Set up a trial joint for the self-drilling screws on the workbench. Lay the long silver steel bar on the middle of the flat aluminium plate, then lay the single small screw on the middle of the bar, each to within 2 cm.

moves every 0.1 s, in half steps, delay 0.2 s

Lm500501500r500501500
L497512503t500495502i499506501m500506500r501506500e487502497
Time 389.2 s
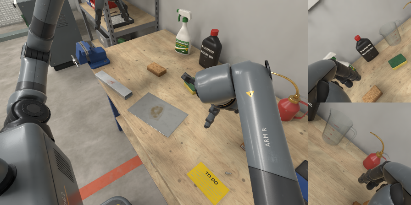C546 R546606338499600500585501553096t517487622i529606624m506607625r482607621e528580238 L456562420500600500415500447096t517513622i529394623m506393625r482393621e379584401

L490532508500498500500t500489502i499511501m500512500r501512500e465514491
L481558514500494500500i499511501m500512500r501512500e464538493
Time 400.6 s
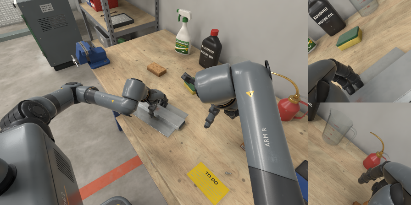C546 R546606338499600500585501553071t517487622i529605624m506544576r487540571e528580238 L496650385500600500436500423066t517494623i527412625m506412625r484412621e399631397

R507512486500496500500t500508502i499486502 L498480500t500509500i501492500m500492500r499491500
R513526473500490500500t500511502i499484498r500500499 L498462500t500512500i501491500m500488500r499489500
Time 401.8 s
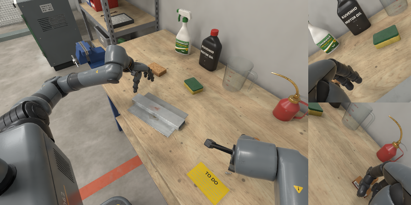C546 R558635313500600500561500579018t517521608i526566609m506544575r487540567e522592207 L476630414500600500436500424090t516507623i528400625m506400625r483400621e379623398

R501544496500490500500t501504498i500493497m500500497r500500498 L452488572
R500528500500492500500t500499500i500499500m500500499r500501500 L466492550
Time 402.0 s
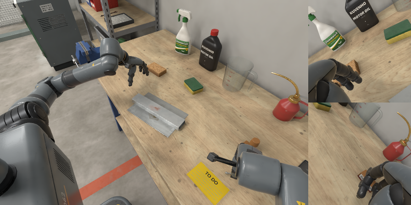C546 R559641311500600500556500583012t517526608i526564609m506544575r487540567e521595205 L470629424500600500436500424090t516507623i528400625m506400625r483400621e373622396

R500514500t500502500m500500501r500500501 L485496524
Rt499503501r500500501 L497498507
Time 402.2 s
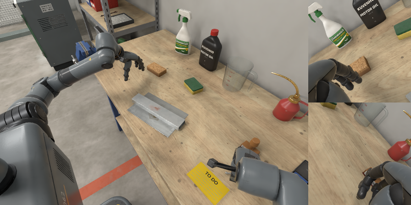C546 R559645311500600500553500585010t518526607i525561607m506544573r487540566e521596205 L465628430500600500436500423090t516507623i528400625m506400625r483400621e371622395

R500500500t500502500i500498500m500500501
Rt501507498i500493497m500500497r500500497
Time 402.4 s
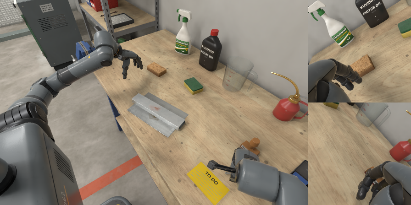C546 R559645311500600500553500585010t517527607i525563608m506544575r487540567e521596205 L465628430500600500436500423090t516507623i528400625m506400625r483400621e371622395

Rt500501500i500499500m500500499r500500499
Ri500503501m500500501r500500501
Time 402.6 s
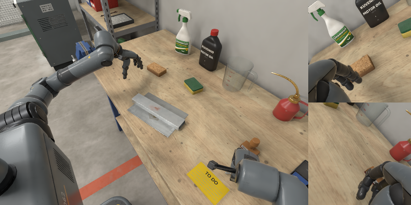C546 R559645311500600500553500585007t517529607i525560608m506544574r487540566e521596205 L465628430500600500436500423090t516507623i528400625m506400625r483400621e371622395

Rm500500502r500500502
Rr500500501 L500500500
